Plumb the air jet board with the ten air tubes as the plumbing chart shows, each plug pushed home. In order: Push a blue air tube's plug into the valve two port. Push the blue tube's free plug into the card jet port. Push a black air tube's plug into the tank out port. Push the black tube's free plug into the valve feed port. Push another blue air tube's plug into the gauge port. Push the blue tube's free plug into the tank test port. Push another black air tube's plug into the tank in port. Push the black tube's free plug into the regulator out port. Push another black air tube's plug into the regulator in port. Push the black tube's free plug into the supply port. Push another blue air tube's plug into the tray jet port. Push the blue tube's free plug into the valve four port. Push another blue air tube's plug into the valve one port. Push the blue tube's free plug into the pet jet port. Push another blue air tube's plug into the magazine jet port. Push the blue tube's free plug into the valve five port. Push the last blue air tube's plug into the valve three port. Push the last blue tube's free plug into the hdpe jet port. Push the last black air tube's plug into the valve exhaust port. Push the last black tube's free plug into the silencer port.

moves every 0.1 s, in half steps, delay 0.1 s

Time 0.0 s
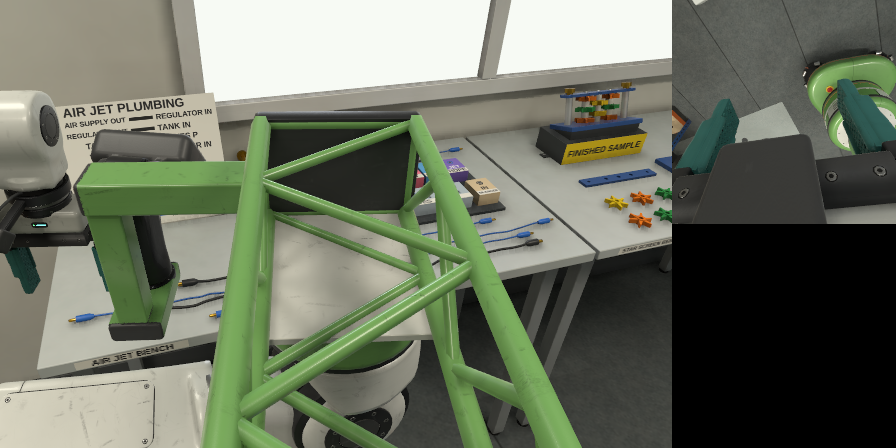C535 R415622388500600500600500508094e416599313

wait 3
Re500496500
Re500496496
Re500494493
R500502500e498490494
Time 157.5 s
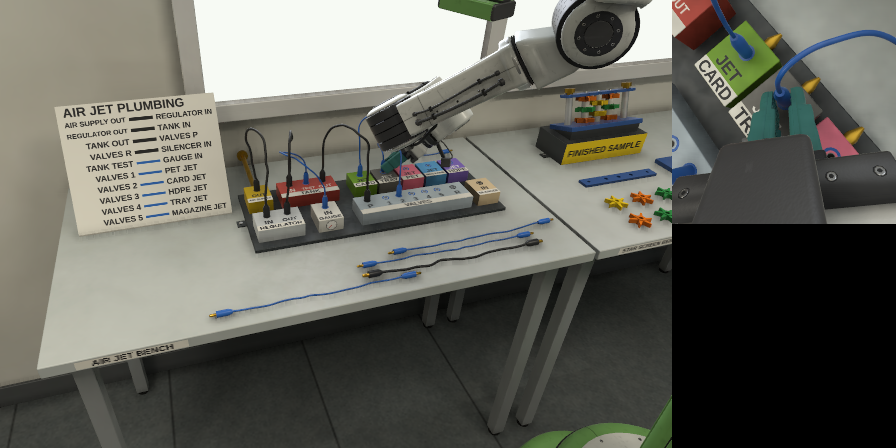C535 R536673570432573511519503598023e532607495

hold
hold
R503500501502500499500
R504498500504500500500
R504498500504500500500
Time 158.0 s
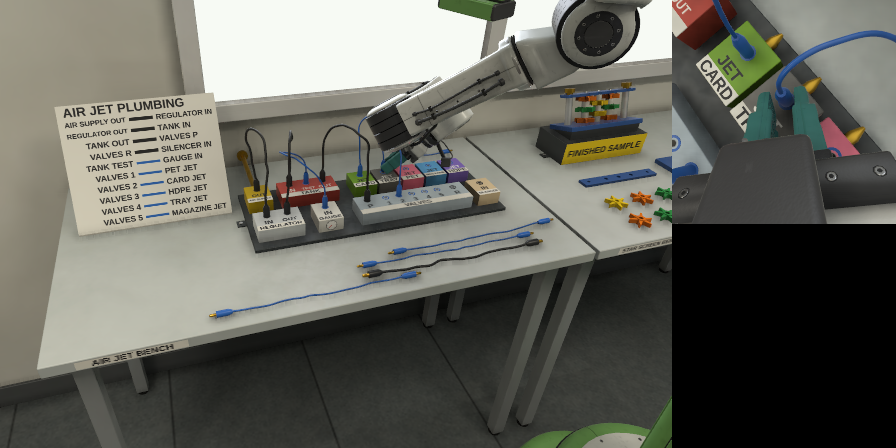C535 R536673570433573511519502598020e532608495

hold
hold
R500500500500500500480
hold
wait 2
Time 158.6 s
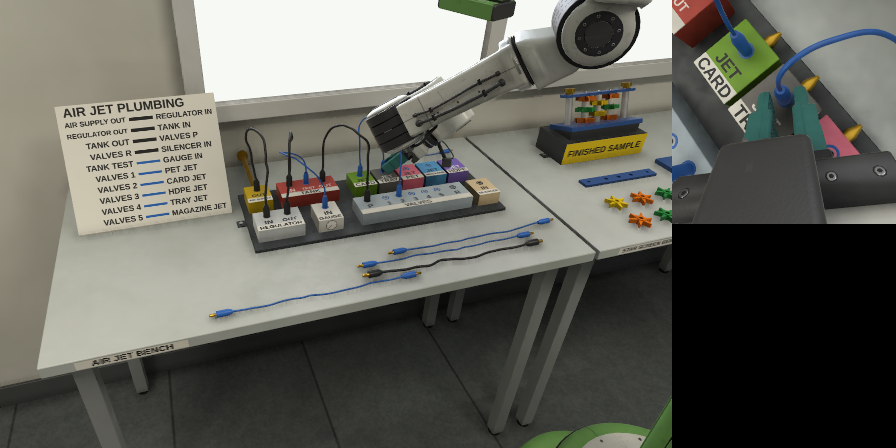C535 R536673570433573513519501598020e532608494

hold
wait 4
R499502498
R499504498
R501508497
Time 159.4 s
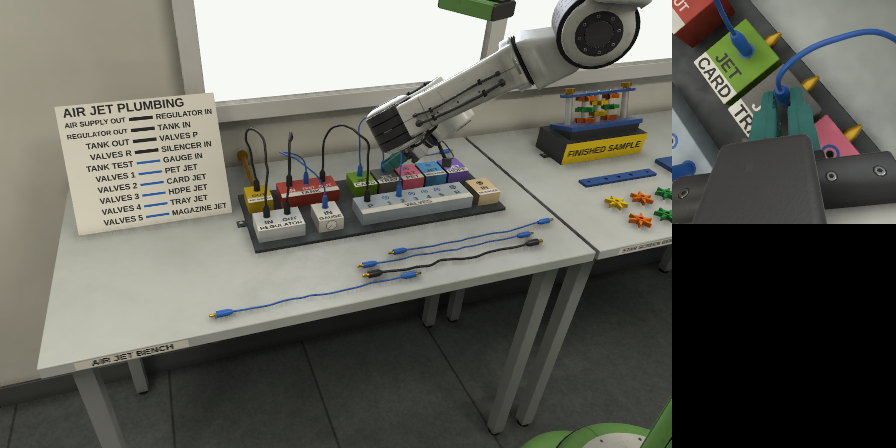C535 R536673570433573513520501598013e532608494

R501512497
R501514497
R500516496
R498516497
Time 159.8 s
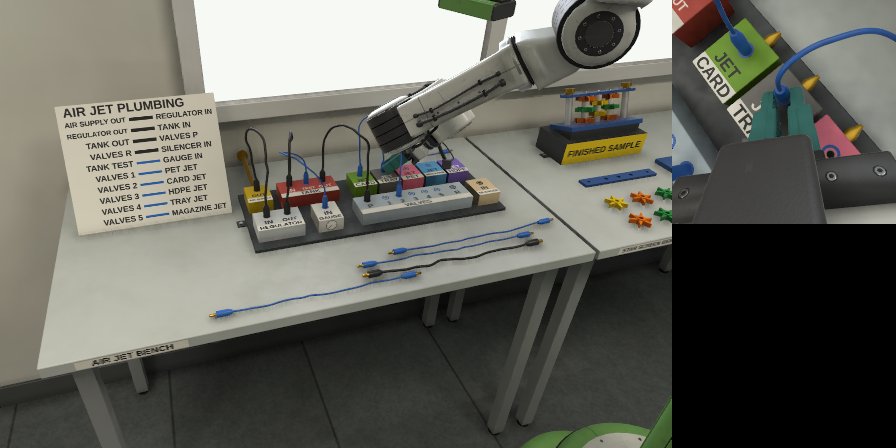C535 R536674570432572513520500598013e533608494

R499518498
R499520498
R500500500499500498500
hold
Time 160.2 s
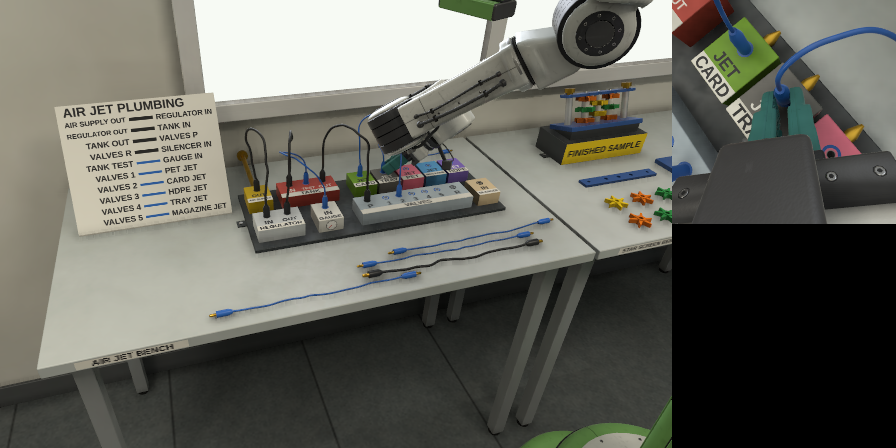C535 R536674570432572514520500598013e533609494

hold
hold
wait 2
R499500498499498498500
R498498497
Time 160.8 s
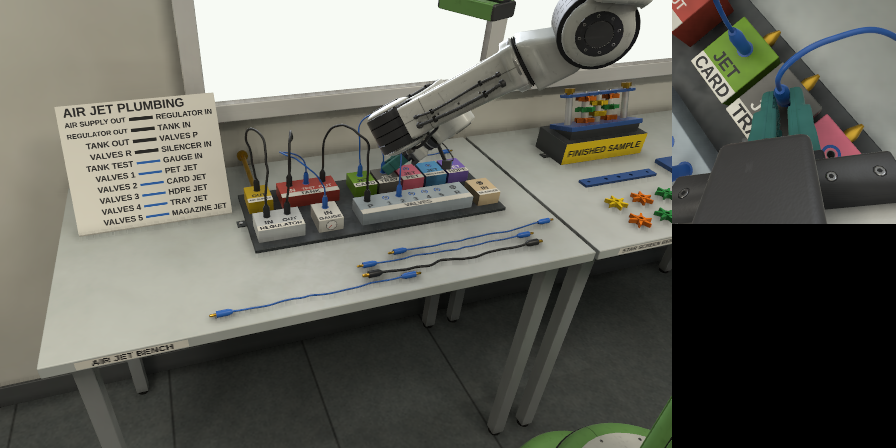C535 R536674570432573513519501598013e533609494

hold
hold
R500500500500500500500
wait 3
R500500500500500500515
R500500500500500500508
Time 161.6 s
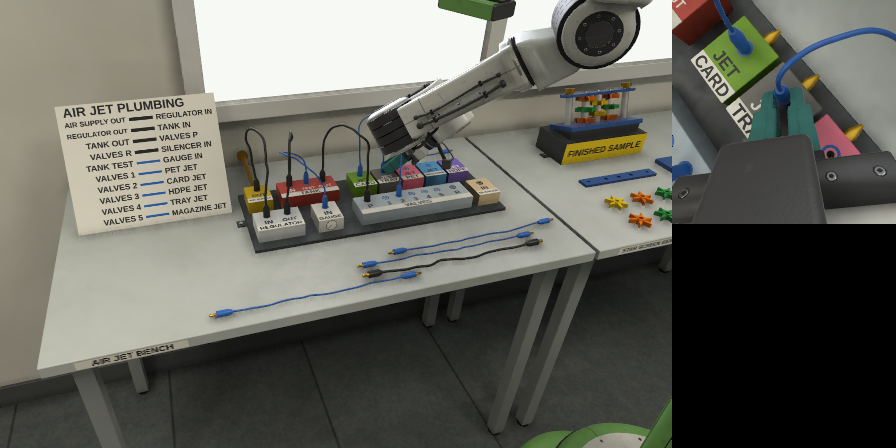C535 R536674570433573513519500598013e533609493

hold
hold
hold
hold
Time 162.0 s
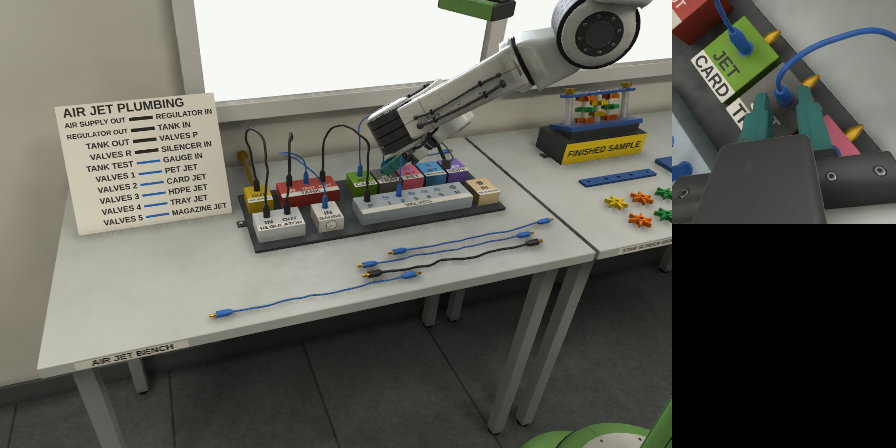C535 R536674570433573513519500598021e533609494

R512492497
R540478492
R570464491498494494500
R594454500496484479500e530516536
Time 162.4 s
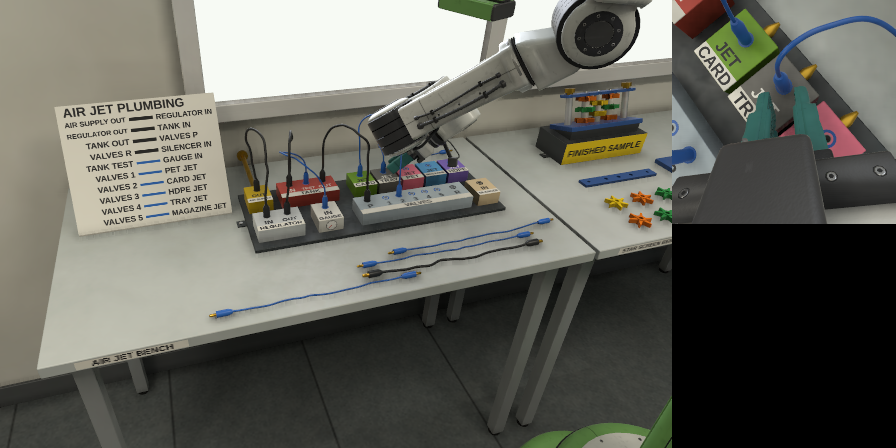C535 R544670569434574512518500598021e534610495

R604454510495474465505e539522544
R603460517494468454500e543522546
R600468520497464447503e532506546
R598478521504460446500e517492539
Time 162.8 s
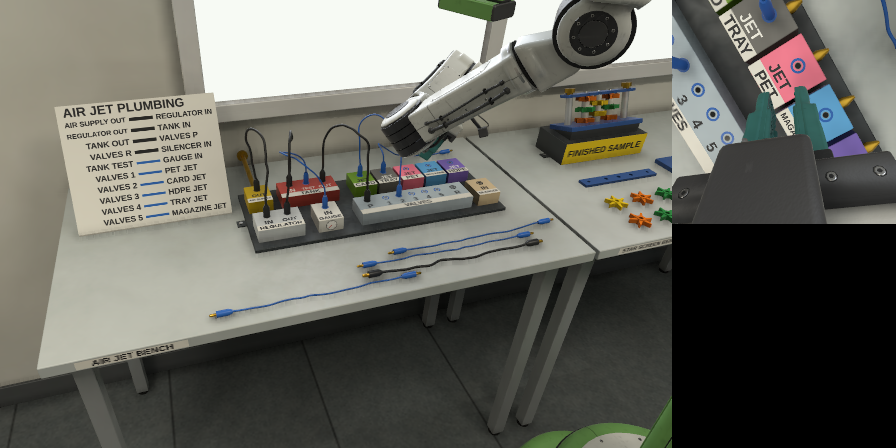C535 R565662572459591498496501600021e542613504

R595488523506460446504e508490528
R591496528510460444500e502494515
R579500540515460445500e503502501
R560504557519460448500e513520487
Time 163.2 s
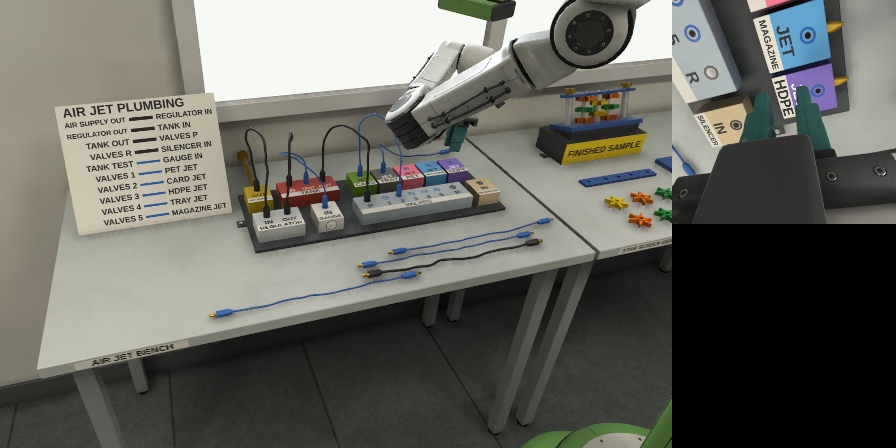C535 R584660578497600499468500595024e543612508

R539506573522462448540
R520510587526462448540
R507514597530460450535
R498516605533460455500
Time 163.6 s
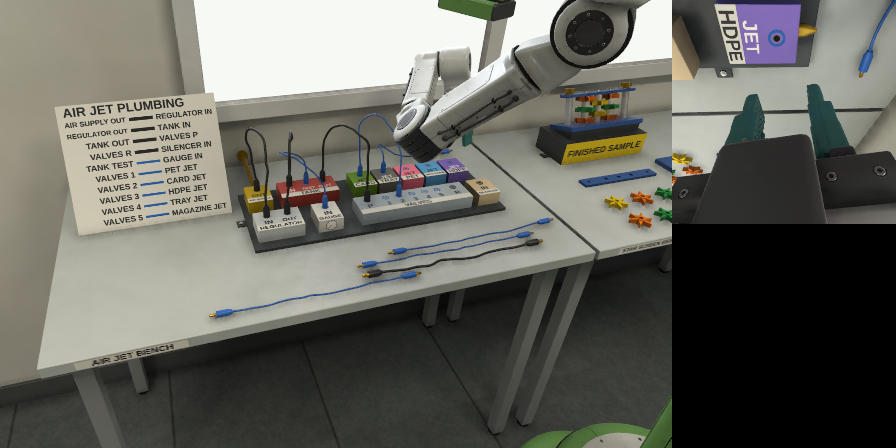C535 R589662595530593519444501582051e550620505

R494516610537460458500e539532490
R492514611541460460500
R495518605540462465500
R501530584532470475500
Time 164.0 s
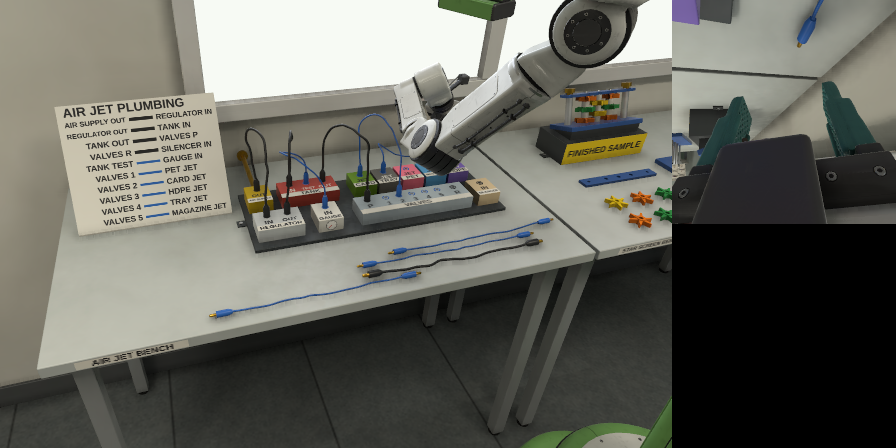C535 R589666617545573552424501564068e559626504

R502534560522480486500
R500522531513490494500
hold
hold
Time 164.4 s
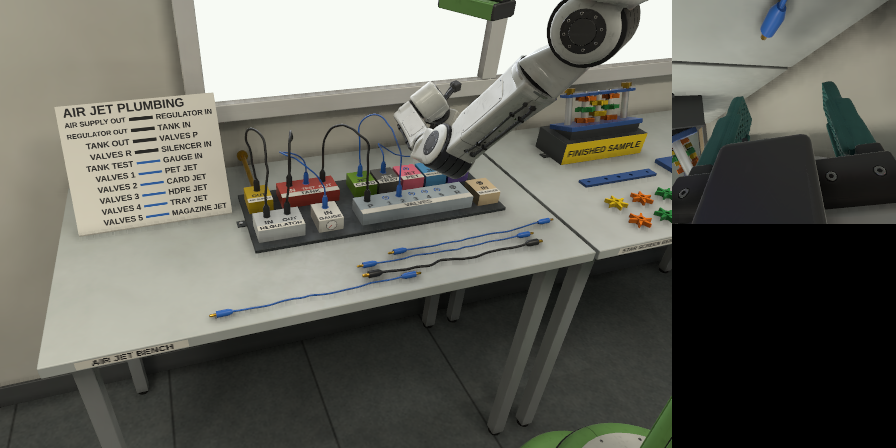C535 R589670625545564562418501558068e563628506

hold
R495502496500510500460
R492504491500524500460
R487508487500536500460
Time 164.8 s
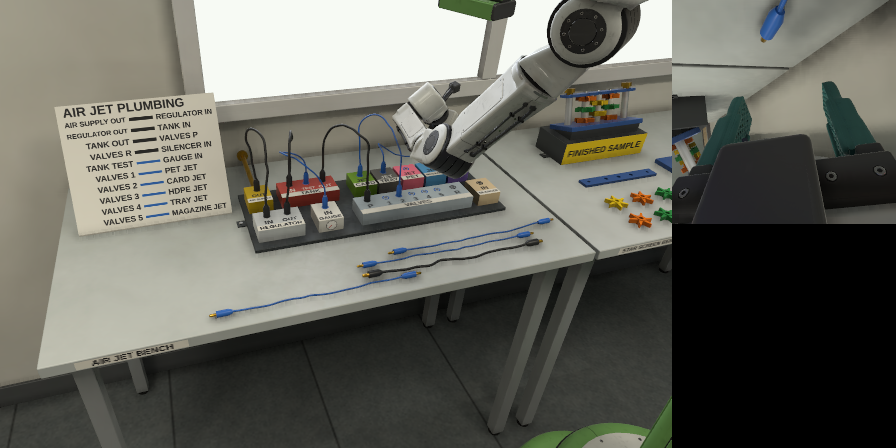C535 R588671624549564559423500564068e562627507

R488518484500542500500
R490536488500534500460
R496554493500522500500
R501554497
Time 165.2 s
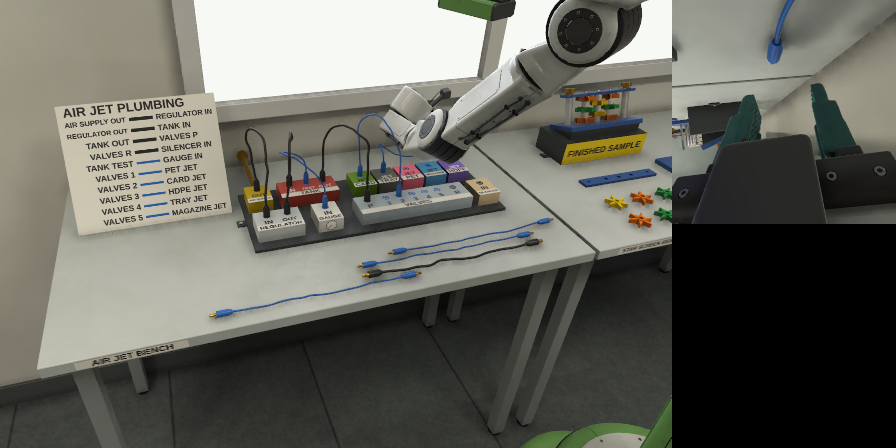C535 R586678622562564545441501580040e562622516

R502542499
R502524499499500503500
R500510500
hold
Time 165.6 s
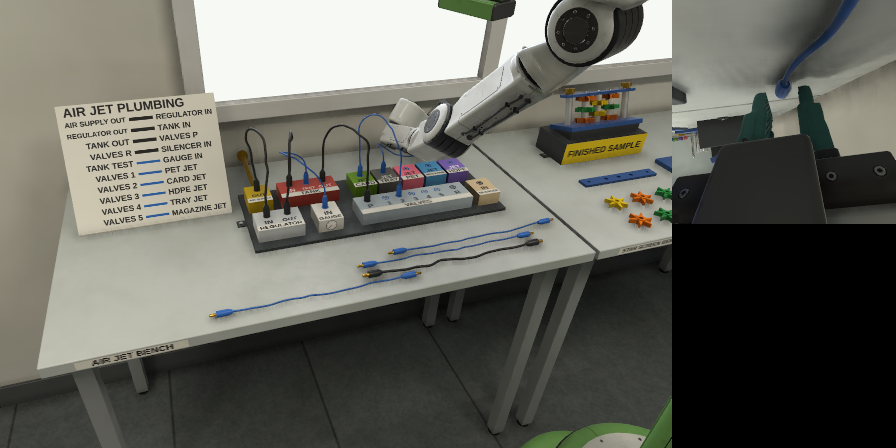C535 R587684622562565544442500581027e564621518

R500500500500500500500
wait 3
R503504501
R503508501502498499473
hold
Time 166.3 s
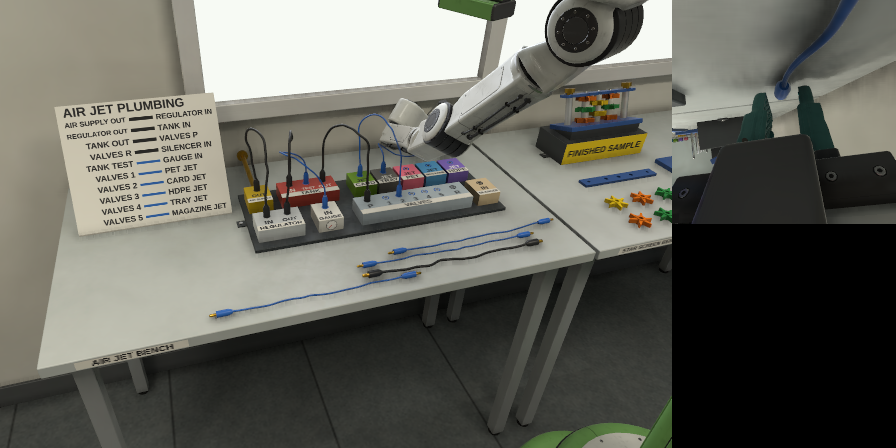C535 R587685622562565545442500581027e565621518

R500502500
hold
hold
hold
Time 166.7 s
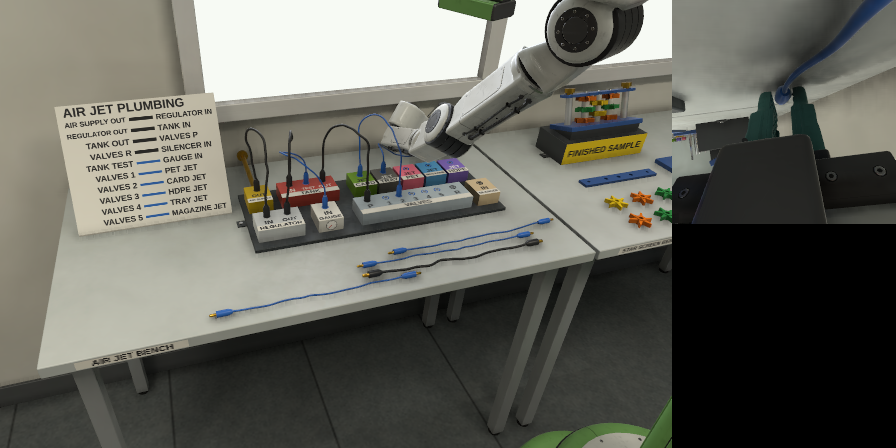C535 R587685622562564545441500581013e565621518

R501494497498502501500
R493470485494504509500
R485442469487508517500e451496467
R479424447480512529500e433484465
